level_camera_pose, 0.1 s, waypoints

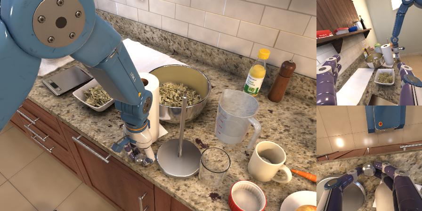R -62 611 408, -1 100 0, -76 0 65, 25, tips 0 -24 146, 12 18 147, -12 17 147. L -459 289 761, 97 6 -22, -22 40 -89, 126, tips 0 75 145, 12 -74 147, -12 -74 147. Camera 633, 0 69 72, 100 1 0
R485653352499600500424500565025t500500500i500500500m500500500 L385572440597506478478540411126t500500500i500500500m500500500

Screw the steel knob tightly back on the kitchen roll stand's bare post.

R485649352499600500424500565009t500512495i500490496m500490496 L385572440597506479478540411126
